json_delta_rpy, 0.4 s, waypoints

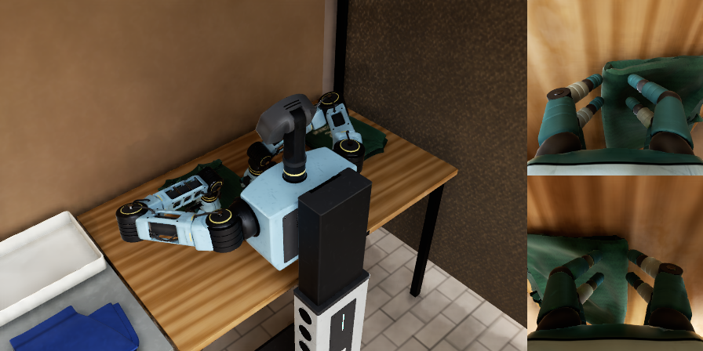R 414 -110 49, 26 -1 -97, -97 1 -26, 31, tips 19 -24 131, 19 24 131, -19 24 131, -19 -24 131. L 415 94 48, 26 0 -97, 97 0 26, 32, tips 19 24 131, 19 -24 131, -19 -24 131, -19 24 131. Base. Camera -811 754 1364, 62 -46 -64, -63 -78 -4

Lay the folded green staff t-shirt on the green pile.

{"right": {"position": {"x": -2.4, "y": -0.5, "z": -24.1}, "rotation": {"roll": 0.0, "pitch": 0.1, "yaw": 0.1}, "thumb": {"thumb_x": 0.0, "thumb_y": 0.1, "thumb_z": 0.0}, "index": {"index_x": 0.0, "index_y": -0.1, "index_z": 0.1}, "middle": {"middle_x": 0.0, "middle_y": -0.2, "middle_z": 0.0}, "ring": {"ring_x": 0.0, "ring_y": 0.2, "ring_z": 0.0}}, "left": {"position": {"x": -2.8, "y": -0.1, "z": -23.6}, "rotation": {"roll": -0.1, "pitch": 0.1, "yaw": 0.0}, "thumb": {"thumb_x": 0.0, "thumb_y": 0.6, "thumb_z": 0.0}, "index": {"index_x": 0.0, "index_y": -0.3, "index_z": 0.0}, "middle": {"middle_x": 0.0, "middle_y": 0.2, "middle_z": 0.0}, "ring": {"ring_x": 0.0, "ring_y": 0.5, "ring_z": 0.0}}, "base": {"forward": 0.1, "left": 0.0, "turn_left": 0.0}}
